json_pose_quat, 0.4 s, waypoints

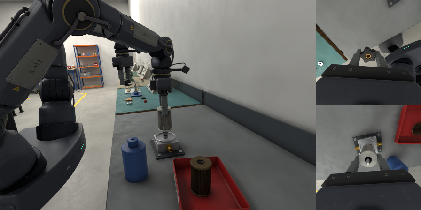R 512 38 1008, 0 0 -100, 0 -100 0, 53. L 358 281 1090, 0 0 -100, -50 -87 0, 44. Base. Camera 435 -580 1205, 9 96 -28, 99 -11 -6
{"right": {"position": [0.512, 0.038, 1.008], "rotation": [0.001, -1.000, 0.000, 0.000], "gripper": 0.053}, "left": {"position": [0.358, 0.281, 1.090], "rotation": [0.000, 0.966, -0.259, -0.002], "gripper": 0.044}, "base": [0.000, 0.000, 0.000]}

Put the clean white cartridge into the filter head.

{"right": {"position": [0.511, 0.038, 0.987], "rotation": [0.000, -1.000, 0.001, 0.000], "gripper": 0.047}, "left": {"position": [0.357, 0.281, 1.091], "gripper": 0.034}}
